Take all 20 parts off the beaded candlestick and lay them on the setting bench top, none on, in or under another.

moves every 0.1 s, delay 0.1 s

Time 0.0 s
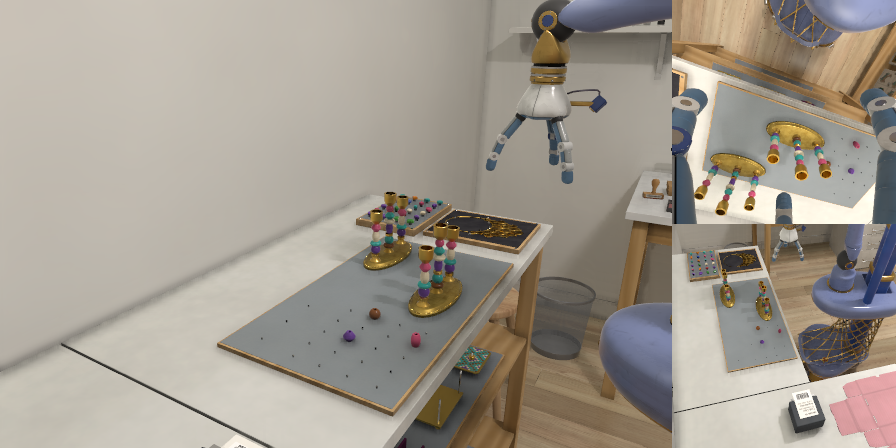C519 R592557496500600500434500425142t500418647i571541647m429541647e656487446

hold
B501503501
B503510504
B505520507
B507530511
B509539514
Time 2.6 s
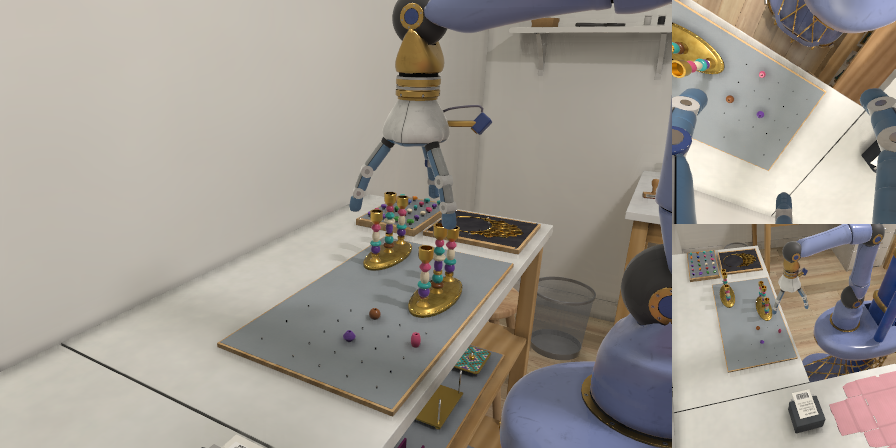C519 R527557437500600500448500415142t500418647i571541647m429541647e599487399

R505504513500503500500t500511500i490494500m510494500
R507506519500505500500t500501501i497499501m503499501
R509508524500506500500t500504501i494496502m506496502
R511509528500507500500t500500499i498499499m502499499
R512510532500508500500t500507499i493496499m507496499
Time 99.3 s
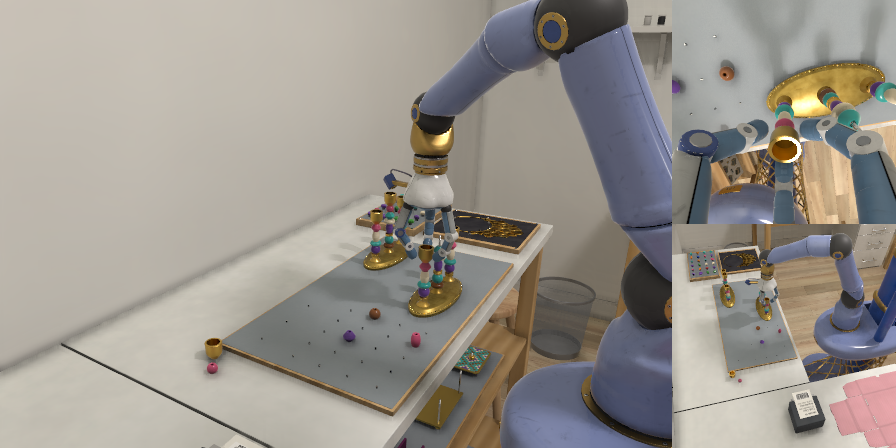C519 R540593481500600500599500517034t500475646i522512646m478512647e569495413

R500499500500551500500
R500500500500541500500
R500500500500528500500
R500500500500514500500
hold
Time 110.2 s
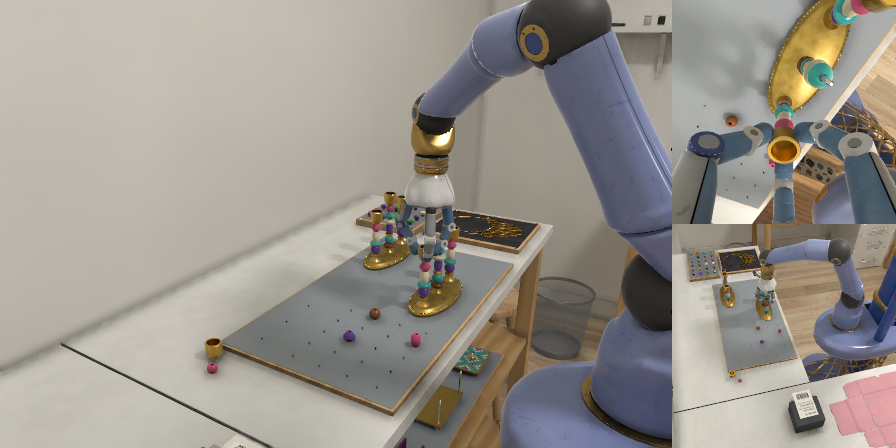C519 R540593481500600500585500447023t500481646i516509646m482510646e563497411

R500499499500461500500i488493494
R500499500500451500500
R500499500500448500500
R500499499500448500500
R500499499500448500500
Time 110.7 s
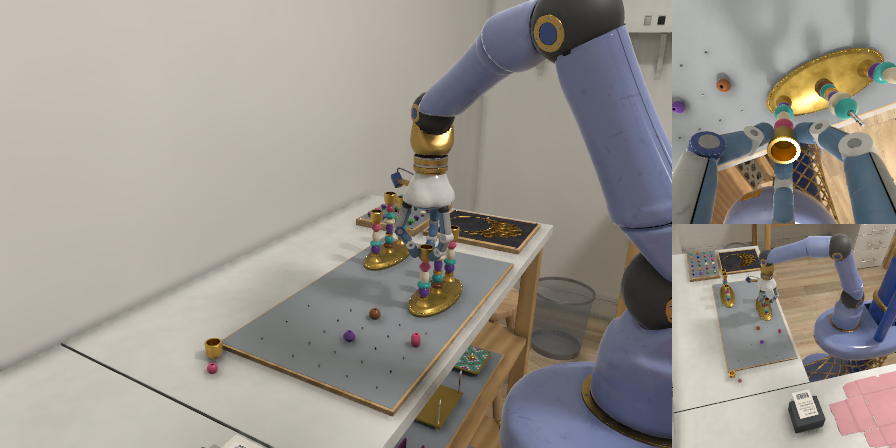C519 R540593481500600500599500517023t500481646i516509646m482510646e568496413

R500499500500448500500
R500499500500448500500
R500499500500448500500
R500499500500449500500
R500499500500448500500
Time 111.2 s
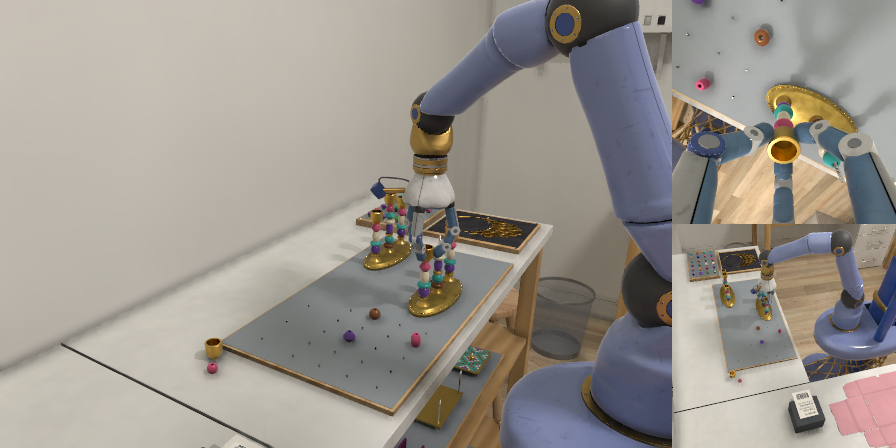C519 R540593481501600500541499591023t500481646i516509646m482510646e573494416

R501499500500448500500
R501499500499448500500
R500499500499448500500
R500499501500448500500
R500499501500448500500m513495494
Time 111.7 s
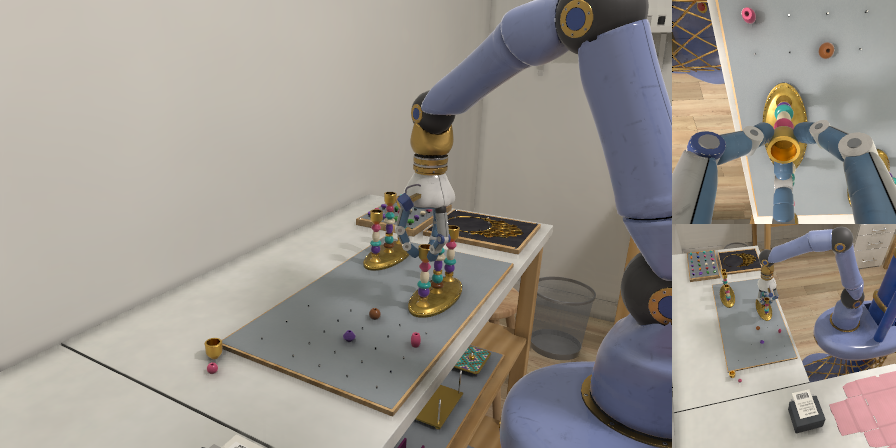C519 R540593481500600500448500585023t500481646i516509646m482510646e577494418

R500500501500448500500
R500500501500448500500
R500499501500449500500
R500499501500449500500
R500500500500448500500
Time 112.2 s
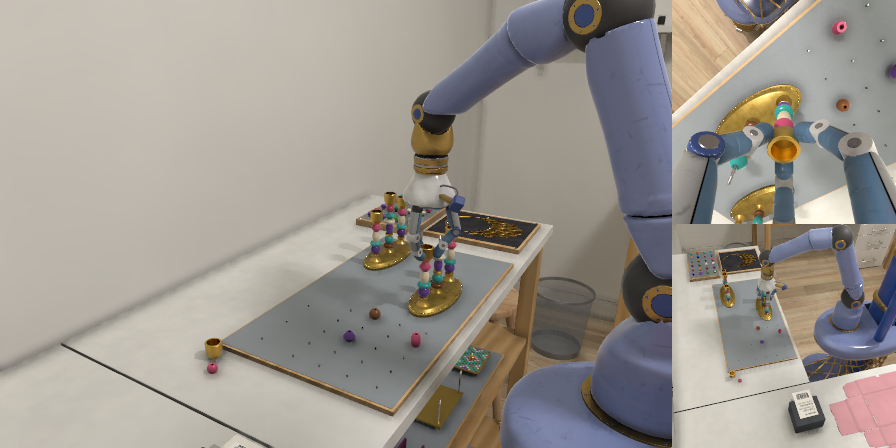C519 R540593481500600500400500505023t500481646i517509646m483510646e579493420

R500500500500448500500
R500500501500448500500
R500500501500448500500
R499500500500448500500
R499500500500448500500
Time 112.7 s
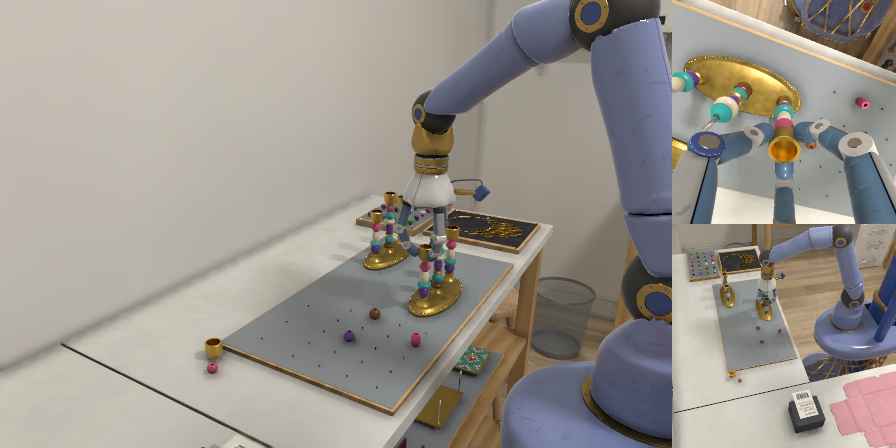C519 R540593481500600500439500421023t500481646i517509646m483510646e581493422

R500500500500452500500
R500500500500462500500
R500500500500474500500
R499500500500487500500
hold
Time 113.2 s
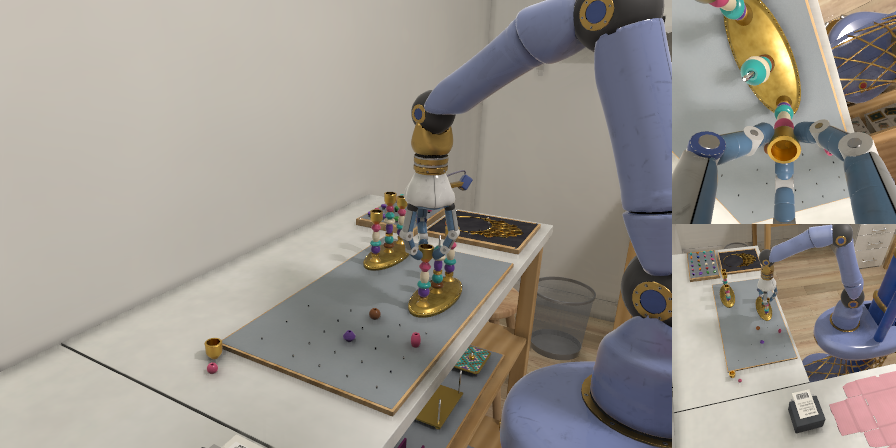C519 R540593481500600500512500401023t500481646i517509646m483510646e583493423

Rt500509496m511494495
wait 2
Rt500505498i492496497m507496497
Rt500501500i499499500m501499500
Rt500499500i501500500m499500500
R500500500t500499500i501501500m499501500
Rt500498499i501501499m498501499
Rt500497500i502501500m498501500
Rt500497500i502502500m498502500
Rm499501500
R500500500500503500500i502501500m499500500
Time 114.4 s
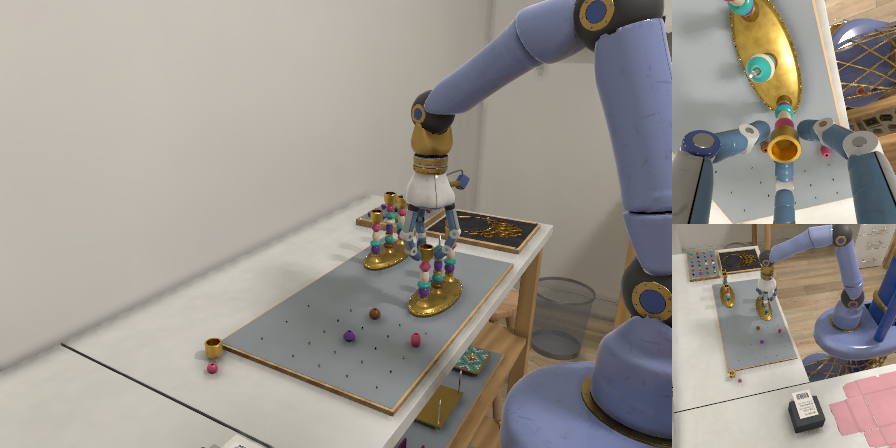C519 R540593481500600500515500401031t500477646i520511647m480512646e583493423

R500499500500509500500t500499500
R500499500500516500500i501501500m499500501
R500499500500522500500
R500500500500530500500e495500496
R500500500500542500500m499500500
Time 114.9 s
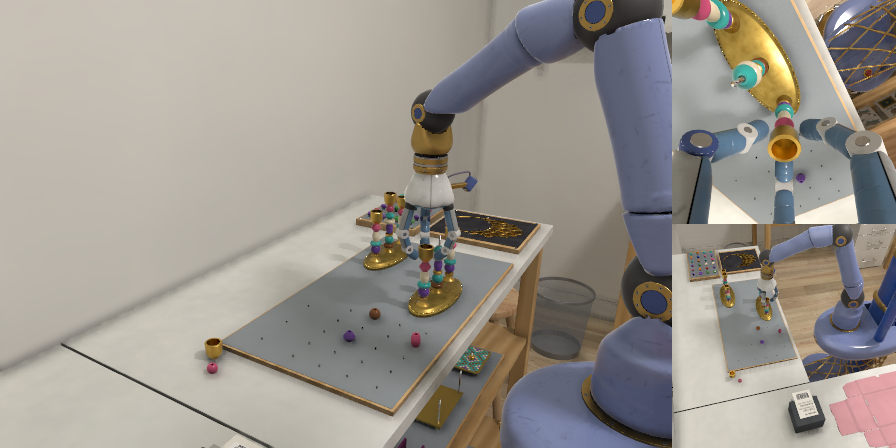C519 R540593481500600500487500401034t500475646i522513647m479512647e583493423

R500500500500550500500
R500500500500554500500
R500500500500555500500
R500500500500555500500
R500500500500554500500
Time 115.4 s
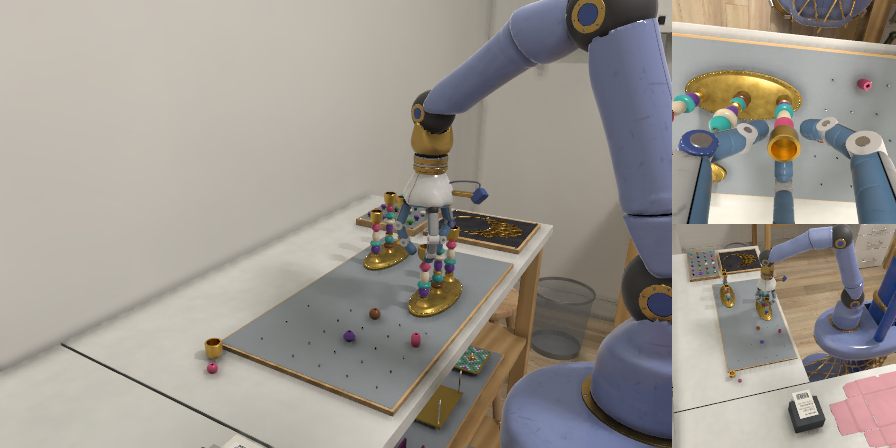C519 R540593481500600500411500454034t500475646i522513647m478512647e580493421

R500500500500554500500
R500500500500555500500
R500499500500555500500
R500499500500555500500
R500500500500554500500
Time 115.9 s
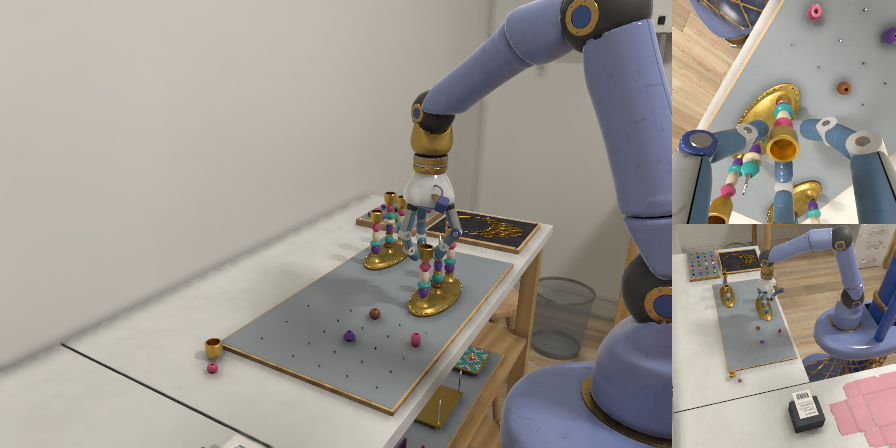C519 R540593481500600500414500551034t500475646i522513647m478512647e578493419

R500500500500554500500
R500499500500555500500
R501499500500555500500
R500500500500554500500
R500501500500554500500e491501494
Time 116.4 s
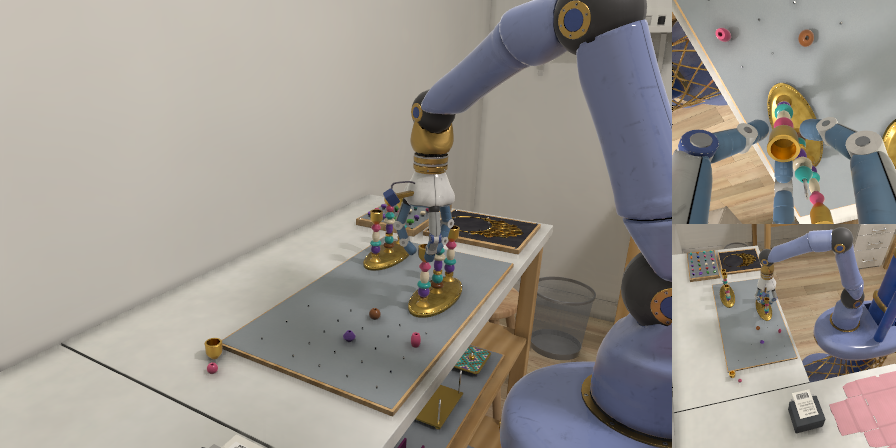C519 R540593481500600500499500600034t500475646i522513647m478512647e575494417

R500500500501555500500
R500500500501555500500
R500500500500555500500
R500500500500554500500
R500499500500554500500
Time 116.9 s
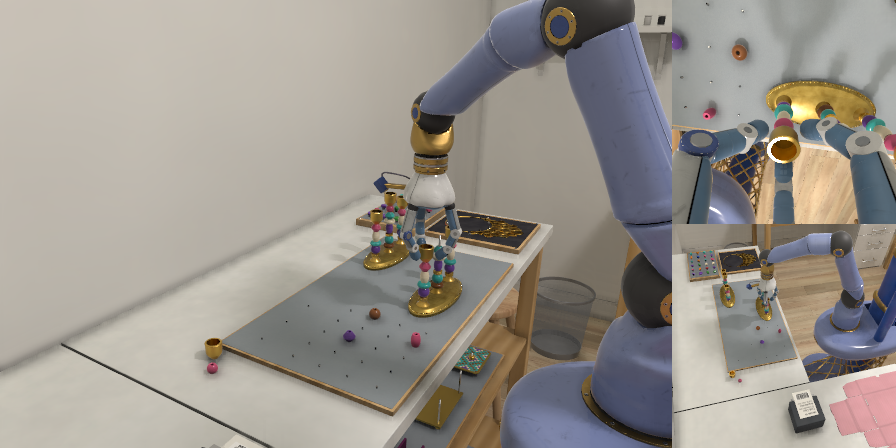C519 R540593481500600500585500553034t500475646i522513647m478512647e571495415

R500499499500554500500
R500500500500554500500
R500500500500551500500
R500500500500540500500
R500500500500527500500e491504494
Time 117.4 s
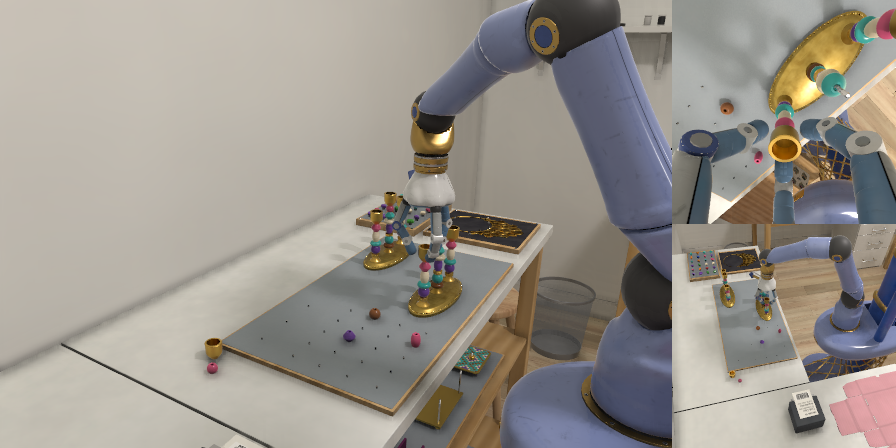C519 R540593481500600500592500460034t500475646i522513647m478512647e566496412

R500500500500513500500
hold
hold
Rt500504500i496497500m504498500
Ri495497500m505498500
Rt500504500i495497500m505498500
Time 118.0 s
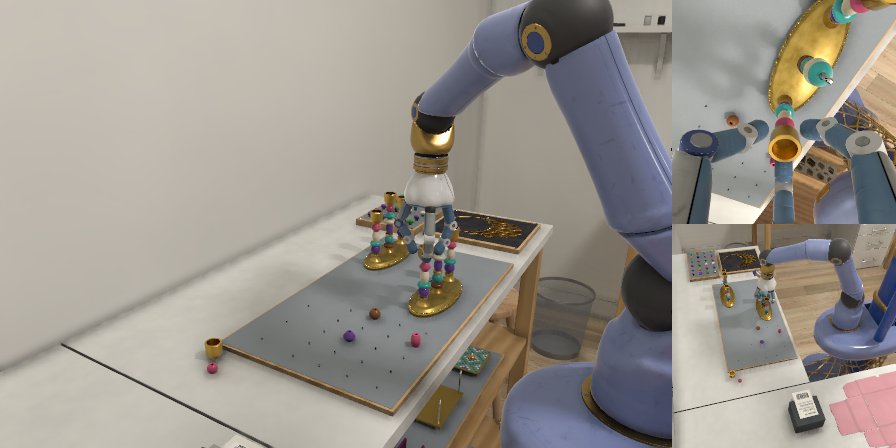C519 R540593481500600500583500445033t500476646i521512647m479512647e564497410

Rt500504501i495497500m505497500
Rt500504500i499500499m501500500
Rt500502499i495497498m504498498
Rt500505497i490494495m509495496
Rt500509495i486492493m513492493
R500500500500496500500i486492493
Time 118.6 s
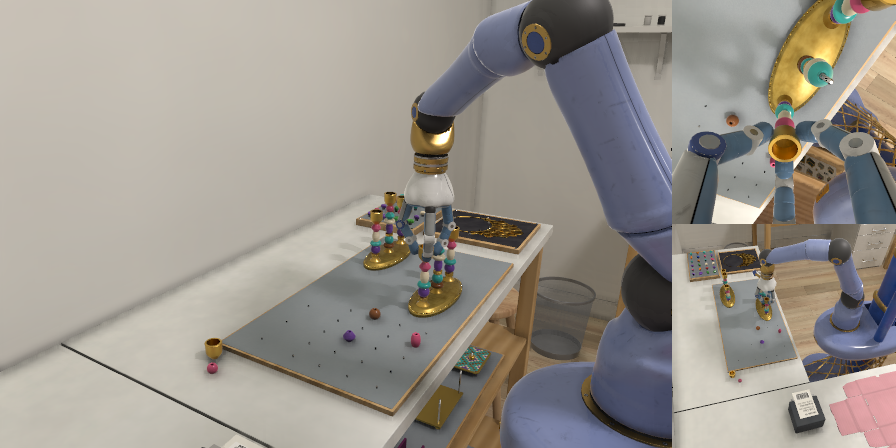C519 R540593481500600500583500445024t500480647i518510647m483510647e564497411

R500500500500486500500t500507497i488493494m511494495
R500499500500474500500t500505498i491494496m509496496
R500499500500461500500
R500500500500453500500t500507497i490494495m510495495
R500500500500450500500t500508496i488493494m511494494
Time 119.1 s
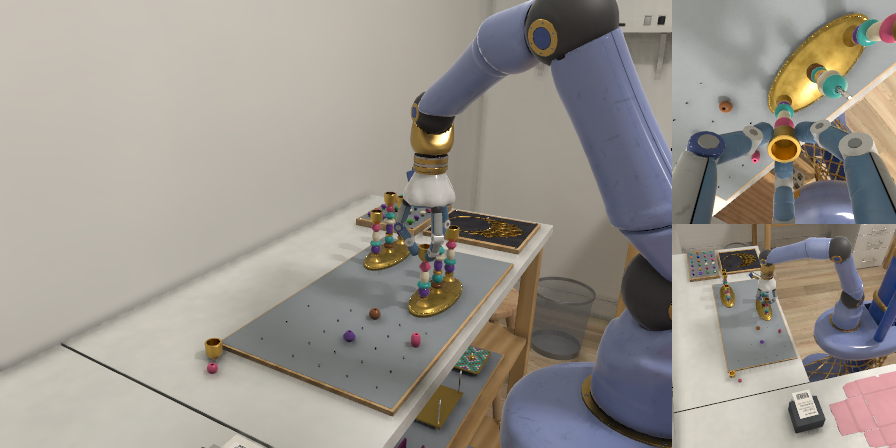C519 R540593481500600499598500479023t500480646i517510647m483510647e566496412

R499499500500449500500t500509496i487492493m512494494
R499500500500449500500
R500500500500449501500m513494494
R500499500500449501500i488492494
R500500500500449500500
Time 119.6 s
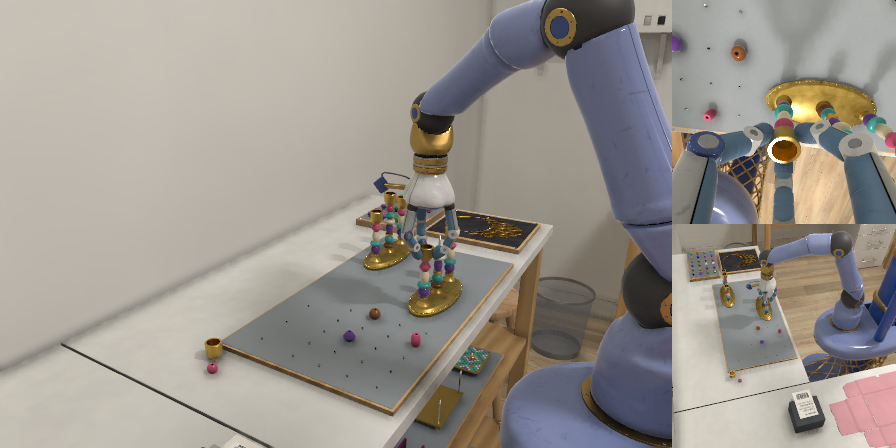C519 R540593481500600500574500567023t500481646i516510646m483510646e572495415

R500500500500449500500
R500499500500449500500
R500500500500449500500
R500500500500450500500
R500500500500450500500
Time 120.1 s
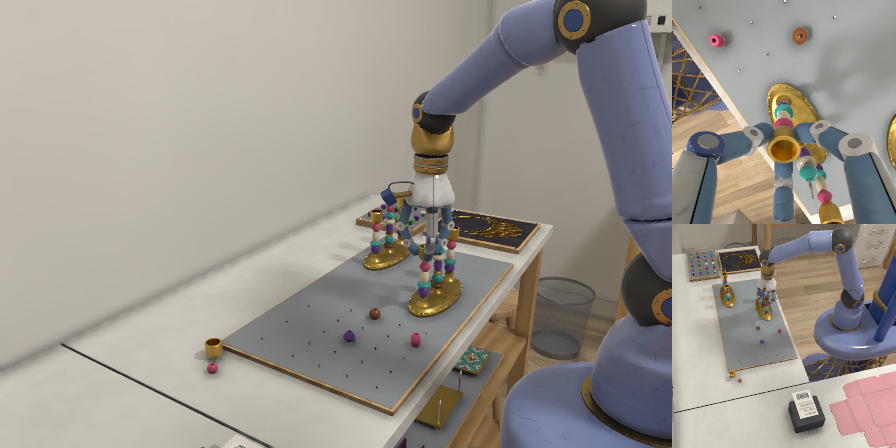C519 R540593481500600501488500599023t500481646i516510646m483510646e576494417

R500500500500449500500
R500500500500449500500
R499500501500449500500
R499500501500449499500
R500500500500449499500
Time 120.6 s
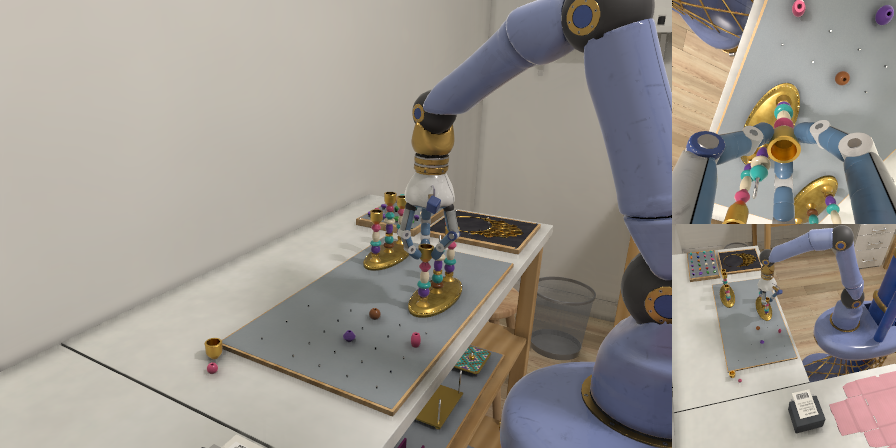C519 R540593481500600501413499549023t500481646i516510646m483509646e578493419

R500500500500449500500
R500500500500449500500
R500500500500449500500
R500500500500449500500
R500499500500449500500
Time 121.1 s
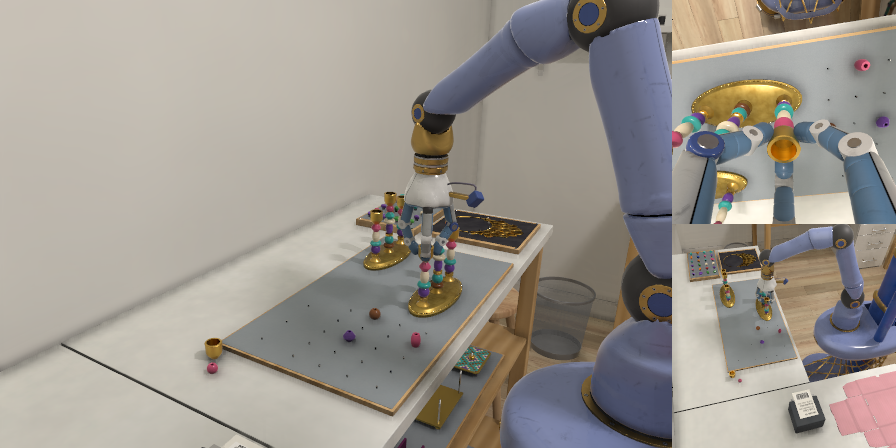C519 R540593481500600501410500457023t500480646i517509646m483510646e581493421

R500499500500449500500
R500500500500449500500
R500500500500453500500
R500500500500463500500
R500499500500473500500
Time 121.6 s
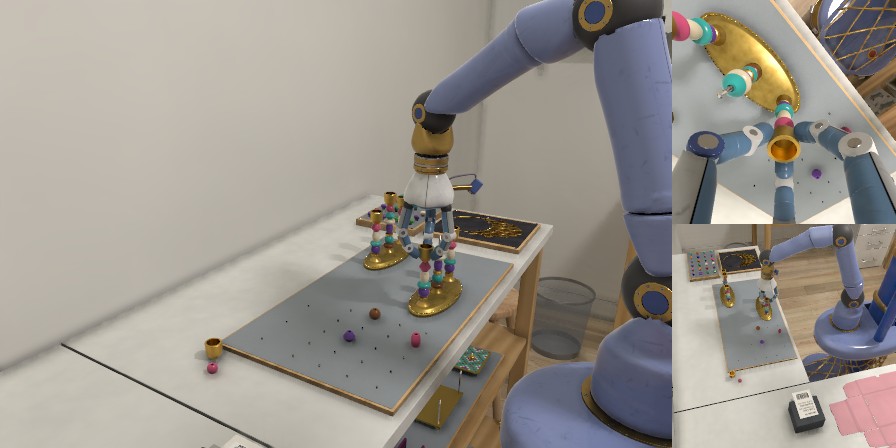C519 R540593481499600500481500402023t500480646i517509647m483510646e583493422

R500498500500480500500
R500497500500487500500
R500498500500494500500
hold
hold
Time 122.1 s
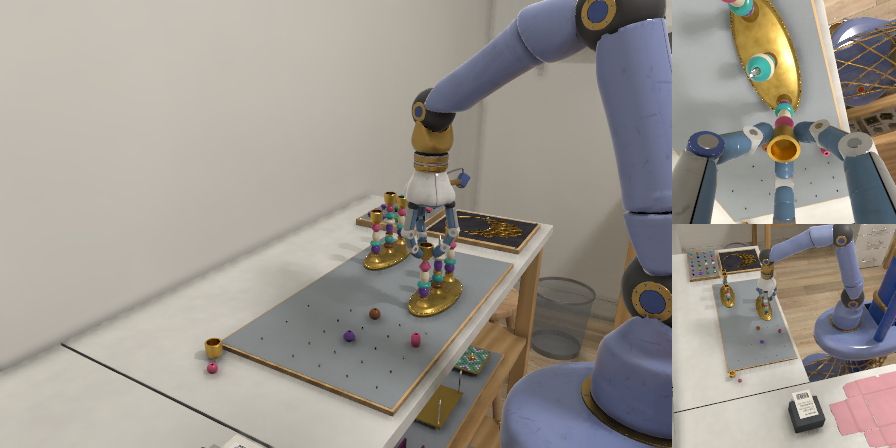C519 R540592481500600500515500401023t500480646i517509647m483510646e584493423

R500496500
R500492500i488493494m512493494
R500487499
R498485498
R492487495
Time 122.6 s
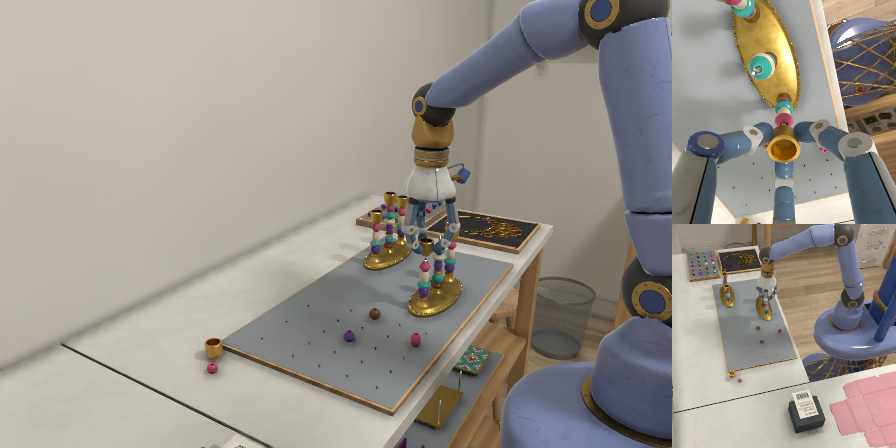C519 R540589481500600500514500401023t500480646i517509647m483510646e584492422

R485491491
R478494487500502500500
R473496484500504500500
R468498481500506500500
R464499479500507500500
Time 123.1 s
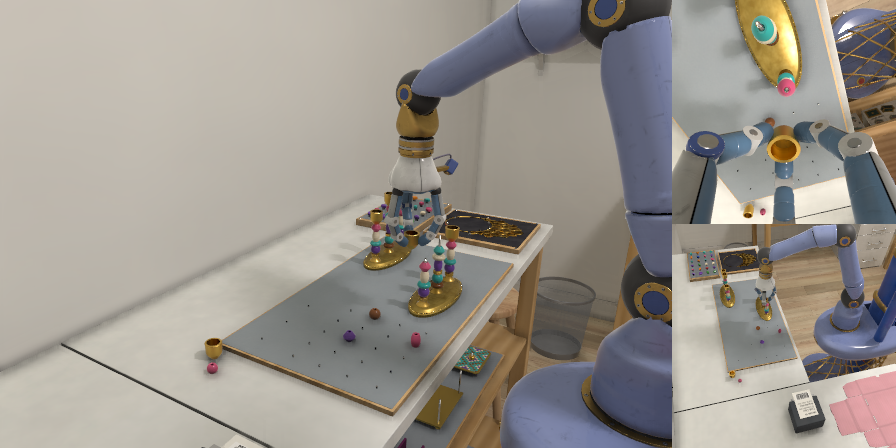C519 R531584475500600500511500401023t500480646i517509647m483510646e583492420

R461500476500509500500t500508496i490495495m510493495
R458502474500511500500t500506497i492496496m508494496e479505497
R456504473500512501500t500507497
R455504474500513501500t500508497i490494496m510494495
R456504475500514501500t500509496i489494495m511493494
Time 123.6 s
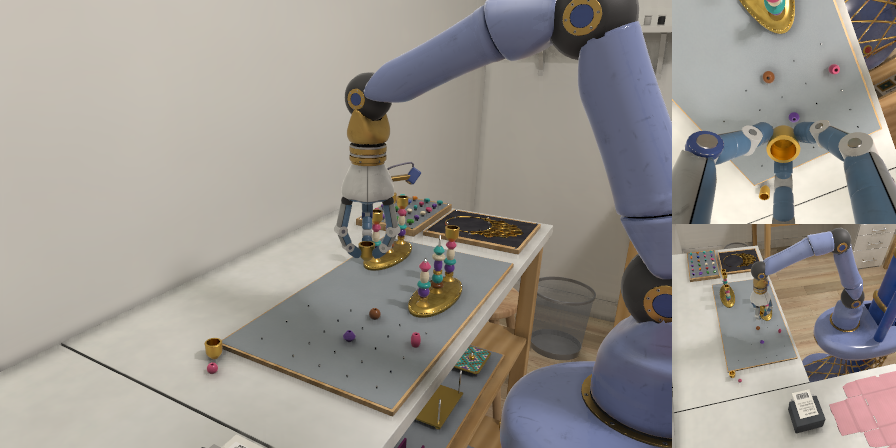C519 R509585462500600500493500400023t500480646i517509646m483509646e573495419

R456505474499514500500t500510496i489493495m512493494
R456507474499514501500
R456508474500515501500
R457509474500515501500
R457510474500514501500
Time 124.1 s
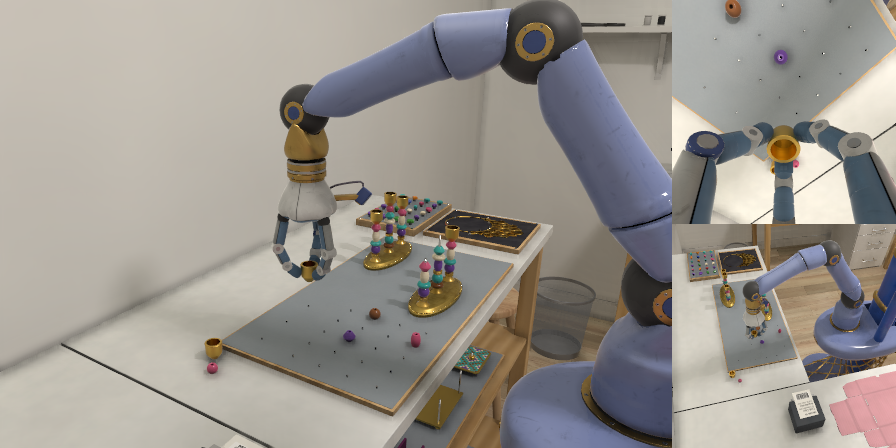C519 R486588448500600500467500406023t500480646i517509647m483509646e558502418

R457512474500514501500
R458514474500514501500
R459516475500513501500
R459517476500512501500
R461520477500511501500
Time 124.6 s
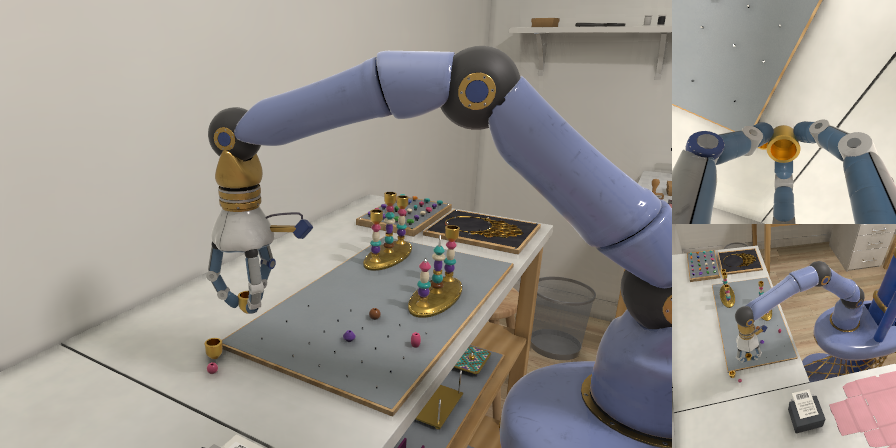C519 R463595433500600500443500417023t500480646i517509647m483510646e540516414

R464523479500510501500
R470524483500508501500
R476525487500506501500
R484524491
R491523495500501501500
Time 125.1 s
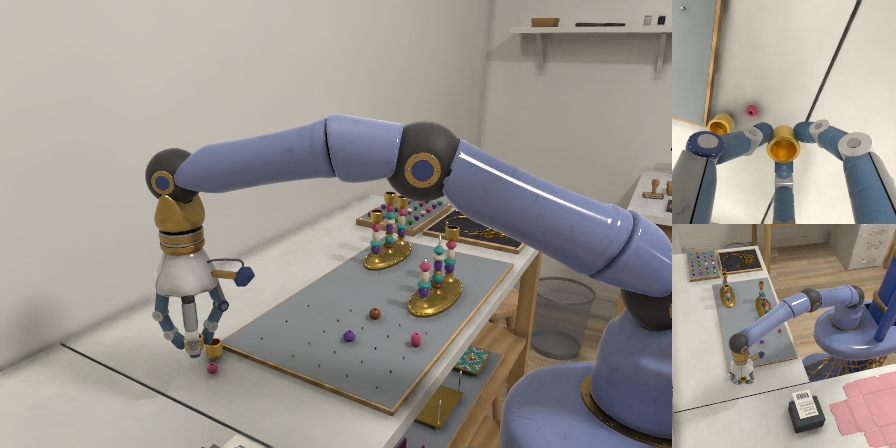C519 R446608422501600500430501428023t500480646i517509647m483510646e525537410

R496519498
R498516499
R500514500t500508497i490495496m509493496
R500514500t500507497i492496496m507494496
R500511500
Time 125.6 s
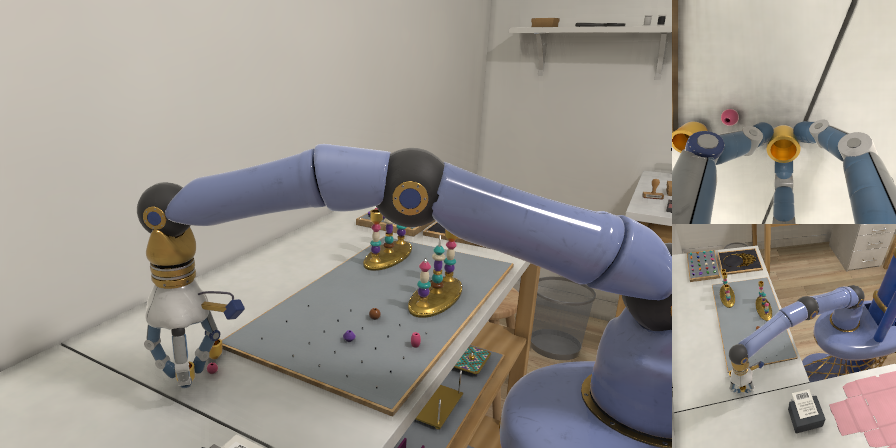C519 R443618421500600500430500429023t500480646i517509647m483510646e523543409

R500507500
R501503500i493495497
hold
hold
Rt500508497i492494496m510494495
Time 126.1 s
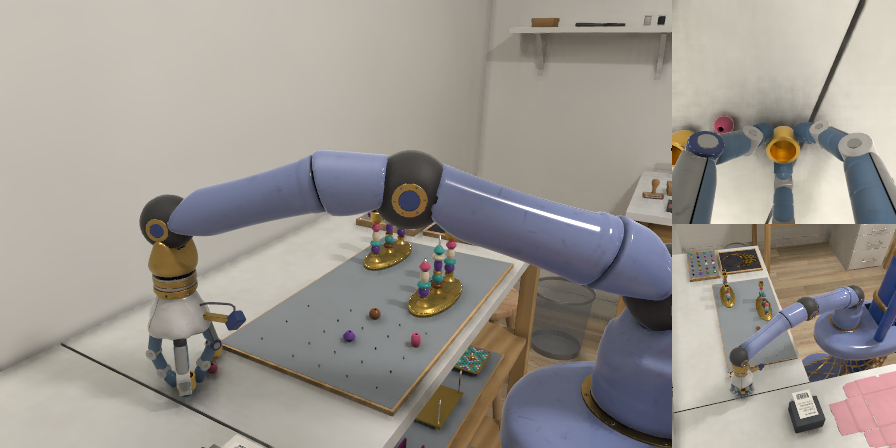C519 R443621421500600500430500429023t500480646i516510647m482509646e523544409

R500501501t500506498i494495497m508495497
Rt500502499i498498499m503498499
Rt500499500i500501500m499500500
R500501500t500499500i501501500m499500500
Rt500498500i501501500m498501500
Rt500498500i502501500m498501500
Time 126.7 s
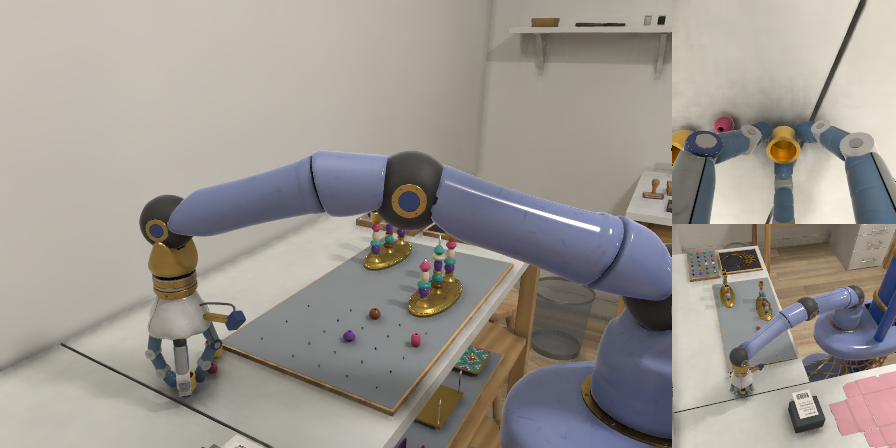C519 R443622421500600500430500429026t500479646i518510647m481510646e522544409

Rt500497500i503501500m497501500
Rt500498500i503501500m498501500
Ri503502500
Rt500499500m499501500
Ri501501500
hold
Rm500501500
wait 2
R500496500
R500492500
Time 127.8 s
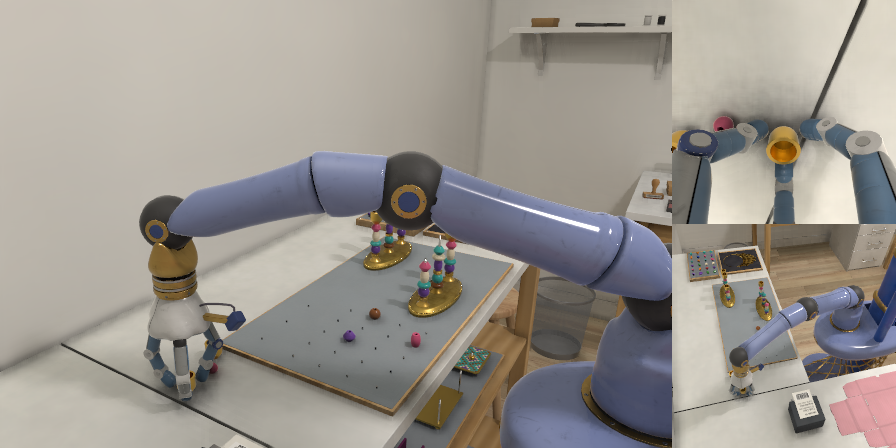C519 R443622421500600500430500429035t500475646i522513647m478513647e522544409

R500486500
R501482500
R502478502
R505475504500501500500
R511472508500504500500
